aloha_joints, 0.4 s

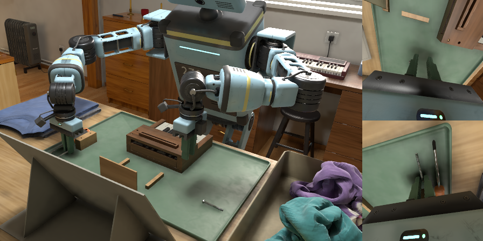R joints 108 34 -96 73 87 -79 40, 602 -247 20, 0 0 -100, -1 -100 0, 9. L joints 115 38 -89 98 89 -91 -30, 522 181 124, 0 1 -100, -100 1 0, 23. Torso joints 417. Base. Camera 1267 585 649, -77 -45 -44, -53 85 5
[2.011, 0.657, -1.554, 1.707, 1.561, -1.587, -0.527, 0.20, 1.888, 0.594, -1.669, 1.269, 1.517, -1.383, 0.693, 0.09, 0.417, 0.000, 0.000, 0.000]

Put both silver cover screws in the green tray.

[2.018, 0.433, -1.553, 1.795, 1.574, -1.585, -0.214, 0.25, 1.889, 0.596, -1.668, 1.271, 1.518, -1.383, 0.693, 0.00, 0.416, 0.000, 0.000, 0.000]
